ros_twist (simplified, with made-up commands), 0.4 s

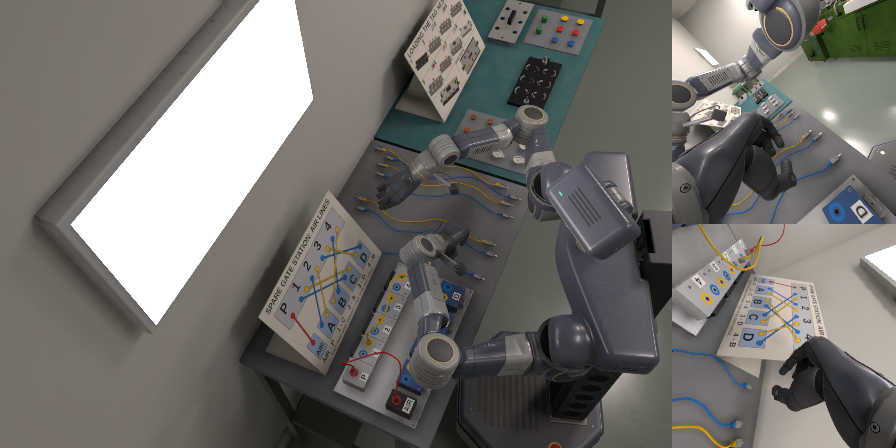R 522 -260 177, 54 -13 -83, 50 84 19, 9, tips 15 30 124, 15 64 126, 6 44 74, -10 40 66, -21 39 60. L 309 -126 166, -17 -17 -97, 51 83 -23, 8, tips 18 -30 106, 18 -64 108, 6 -43 74, -10 -40 66, -22 -39 60. Base. Camera 369 759 1633, 16 -53 -83, -98 -14 -11

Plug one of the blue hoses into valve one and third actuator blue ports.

right_twist: {linear: {x: 0.155, y: -0.005, z: -0.142}, angular: {x: -0.45, y: -0.40, z: 0.27}}
right_gripper: {position: 0.009}
right_thumb: {thumb_x: 0.000, thumb_y: 0.000, thumb_z: 0.000}
right_index: {index_x: 0.000, index_y: 0.000, index_z: 0.000}
right_middle: {middle_x: 0.000, middle_y: 0.000, middle_z: 0.000}
right_ring: {ring_x: 0.000, ring_y: 0.000, ring_z: 0.000}
right_little: {little_x: 0.000, little_y: 0.000, little_z: 0.000}
left_twist: {linear: {x: -0.026, y: -0.041, z: -0.144}, angular: {x: 0.60, y: 0.39, z: 0.14}}
left_gripper: {position: 0.009}
left_thumb: {thumb_x: 0.000, thumb_y: 0.000, thumb_z: 0.000}
left_index: {index_x: 0.000, index_y: 0.000, index_z: 0.000}
left_middle: {middle_x: 0.000, middle_y: 0.000, middle_z: 0.000}
left_ring: {ring_x: 0.000, ring_y: 0.000, ring_z: 0.000}
left_little: {little_x: 0.000, little_y: 0.000, little_z: 0.000}
cmd_vel: {linear: {x: 0.000, y: 0.000}, angular: {z: 0.000}}
